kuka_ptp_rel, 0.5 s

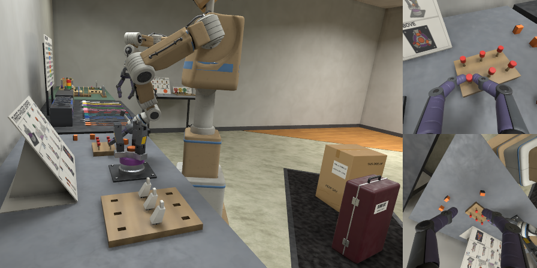R joints 88 22 -89 92 -76 -4 8, 428 -123 243, 10 20 -97, -88 48 1, 47, tips 0 -32 146, 0 32 147. L joints 61 9 -127 87 -24 -76 -117, 424 135 58, 76 7 -64, 9 -100 0, 10, tips 0 12 146, 0 -14 146. Torso joints 663. Base. Camera 85 1334 422, -6 -97 -24, -100 4 8

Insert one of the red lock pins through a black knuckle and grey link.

L: PTP_REL {A1 2.63, A2 12.14, A3 12.23, A4 16.13, A5 -9.17, A6 -2.32, A7 -1.85}
L: GRIP(0.0)
L: SET_thumb({thumb_x 0.0, thumb_y -1.9, thumb_z 0.3})
